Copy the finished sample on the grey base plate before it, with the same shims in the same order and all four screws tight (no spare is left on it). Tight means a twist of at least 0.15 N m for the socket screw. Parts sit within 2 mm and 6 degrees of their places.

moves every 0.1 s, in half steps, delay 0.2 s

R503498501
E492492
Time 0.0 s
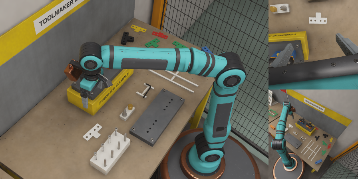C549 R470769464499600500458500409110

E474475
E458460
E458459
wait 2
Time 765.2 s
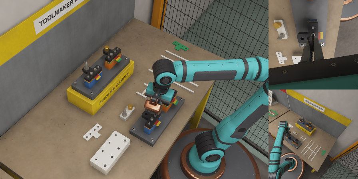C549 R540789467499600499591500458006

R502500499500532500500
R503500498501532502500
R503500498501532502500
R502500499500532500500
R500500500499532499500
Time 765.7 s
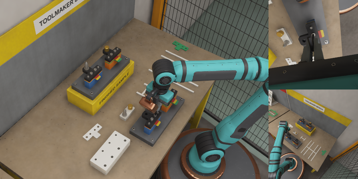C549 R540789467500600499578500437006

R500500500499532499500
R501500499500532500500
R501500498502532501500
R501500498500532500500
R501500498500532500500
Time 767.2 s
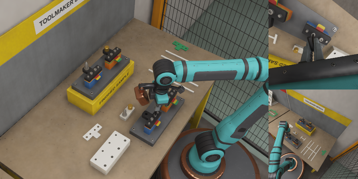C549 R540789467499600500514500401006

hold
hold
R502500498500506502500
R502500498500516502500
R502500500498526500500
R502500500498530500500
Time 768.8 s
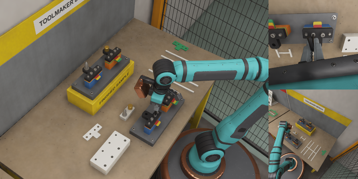C549 R540789467499600500461499408006

R502500499500516500500
R502500499500512500500
R502498499500498500500
hold
hold
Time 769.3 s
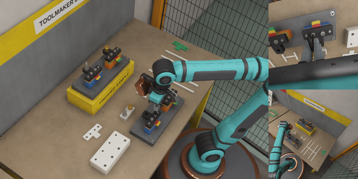C549 R540789467499600500447499415006

hold
hold
R502498499500504500500
R502500499500510500500
R502500499500516500500
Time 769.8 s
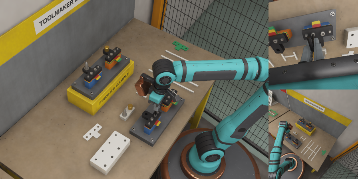C549 R540789467499600499449499414006

R502500499500518500500
R502500499500518500500
R502500499500516500500
R502500499500512500500
R503500500500510500500
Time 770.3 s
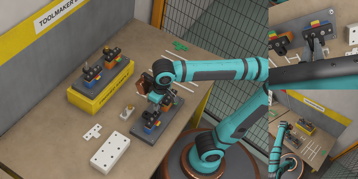C549 R540789467499600499439499420006

R503500500500508500500
R503500500500508500500
hold
R501500502500506500500
R503498500501506502500
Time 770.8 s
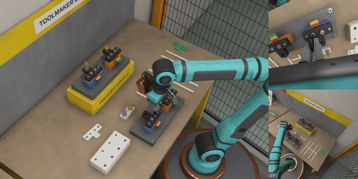C549 R540789467499600499435499424006

R502498499503508500500
hold
R503498500500506500500
R503498500500508500500
R503498500500508500500
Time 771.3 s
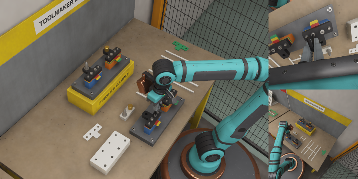C549 R540789467499600500432499427006

R501498499503508500500
hold
R501498499501508499500
R503498500500508500500
R503498500500508500500
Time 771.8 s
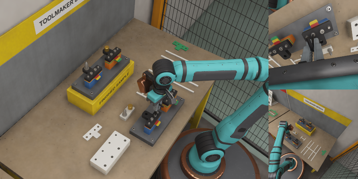C549 R540789467499600500429499430006

R503498500501508501500
hold
R501498499501506499500
R501498499501506499500
R501498499501508499500
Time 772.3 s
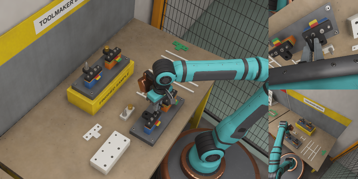C549 R540789467499600500426499433006

R503498500500500500500
hold
hold
hold
hold
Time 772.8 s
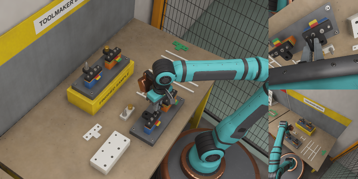C549 R540789467499600499425499434006

R501498499501504499500
R501498499501508499500
R500498497501510499500
R500498500500510500500
hold
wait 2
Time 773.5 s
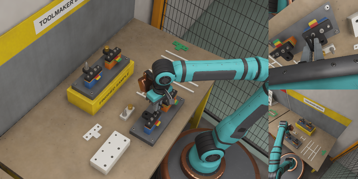C549 R540789467499600499423499436006

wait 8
R501498498503498500500
R501498498503492500500
R501498498502486501500
R501498498500482500500
R501498499500484500500
